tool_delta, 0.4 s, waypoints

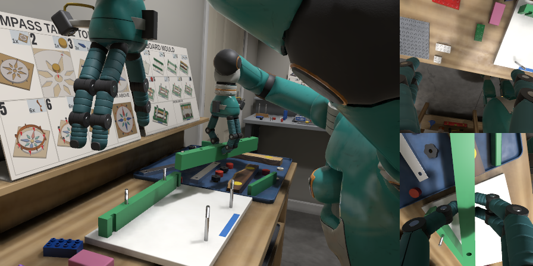R 73 210 895, 0 100 1, 74 0 -67, 15, tips 0 -17 144, 12 16 146, -12 16 146. L -94 69 393, 0 100 0, 20 0 98, 126, tips 0 75 145, 12 -74 147, -12 -74 147. Base. Camera 1218, 1 19 98, 100 -5 0

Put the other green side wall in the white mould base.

R364578507500499468486t500530483i500474488m500474488 L500500500500500500500 B500500500
